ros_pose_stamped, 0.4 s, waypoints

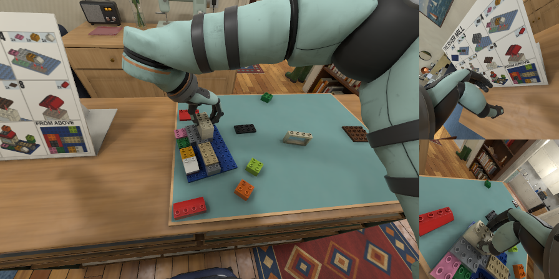R 541 -54 69, 0 0 -100, 21 -98 0, 26, tips 13 19 104, 17 57 105, 4 57 105. L 436 321 151, 0 0 -100, -77 -64 0, 44, tips 12 -11 104, 18 -67 105, 3 -67 105. Base. Head -9 32. Camera 247 -12 348, 63 -13 -77, -14 -99 5
right_pose: {position: {x: 0.5410, y: -0.0539, z: 0.0688}, orientation: {x: 0.994, y: 0.108, z: 0.000, w: 0.002}}
right_gripper: {position: 0.0257}
right_thumb: {thumb_x: 0.0133, thumb_y: 0.0189, thumb_z: 0.1041}
right_index: {index_x: 0.0172, index_y: 0.0570, index_z: 0.1048}
right_middle: {middle_x: 0.0041, middle_y: 0.0573, middle_z: 0.1049}
left_pose: {position: {x: 0.4361, y: 0.3213, z: 0.1512}, orientation: {x: 0.905, y: -0.425, z: 0.001, w: 0.001}}
left_gripper: {position: 0.0441}
left_thumb: {thumb_x: 0.0121, thumb_y: -0.0105, thumb_z: 0.1045}
left_index: {index_x: 0.0181, index_y: -0.0675, index_z: 0.1054}
left_middle: {middle_x: 0.0031, middle_y: -0.0671, middle_z: 0.1051}
base: {forward: 0.0000, left: 0.0000, turn_left: 0.000}
head: {pan: -0.149, tilt: 0.551}

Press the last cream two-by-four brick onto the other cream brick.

right_pose: {position: {x: 0.5409, y: -0.0538, z: 0.0707}, orientation: {x: 0.994, y: 0.107, z: -0.003, w: 0.002}}
right_gripper: {position: 0.0305}
right_thumb: {thumb_x: 0.0133, thumb_y: 0.0159, thumb_z: 0.1043}
right_index: {index_x: 0.0172, index_y: 0.0601, index_z: 0.1051}
right_middle: {middle_x: 0.0040, middle_y: 0.0596, middle_z: 0.1051}
left_pose: {position: {x: 0.4373, y: 0.3211, z: 0.1511}, orientation: {x: 0.905, y: -0.425, z: 0.001, w: 0.001}}
left_gripper: {position: 0.0442}
left_thumb: {thumb_x: 0.0121, thumb_y: -0.0106, thumb_z: 0.1045}
left_index: {index_x: 0.0181, index_y: -0.0676, index_z: 0.1054}
left_middle: {middle_x: 0.0031, middle_y: -0.0672, middle_z: 0.1050}
base: {forward: 0.0001, left: 0.0000, turn_left: 0.000}
